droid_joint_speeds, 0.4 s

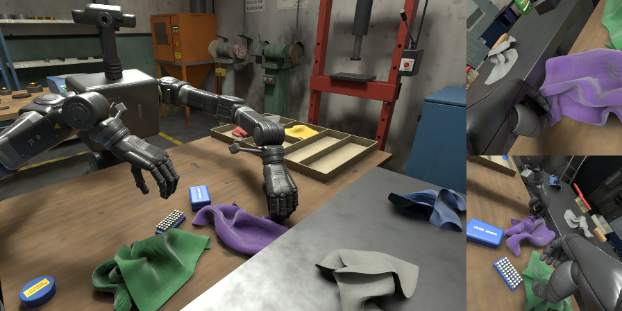R joints 88 44 -55 96 78 -77 7, 583 -168 940, 4 3 -100, 76 64 5, 40, tips 15 19 124, 21 74 125, 4 74 125, -13 75 122, -28 77 109. L joints 93 12 -78 41 84 -51 -10, 749 66 820, 5 -4 -100, -81 58 -6, 0, tips 17 -44 121, 21 -59 125, 4 -55 124, -12 -53 122, -28 -55 109. Torso joints 171. Base. Camera 1093 -429 1272, -64 65 -42, 72 70 -2

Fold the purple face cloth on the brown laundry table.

[0.00, 0.00, 0.00, 0.00, 0.00, 0.00, 0.00, 0.59, 0.000, 0.000, 0.000, 0.000, 0.000, 0.000, 0.000, 0.000, 0.000, 0.000, 0.000, 0.000, 0.000, 0.000, 0.000, 0.04, 0.05, 0.01, 0.08, -0.01, -0.05, 0.05, 1.00, 0.001, -0.002, -0.002, 0.000, 0.008, 0.000, 0.001, 0.002, -0.002, 0.000, 0.005, 0.000, 0.000, 0.007, 0.000, 0.000, 0.000, 0.000, 0.000]
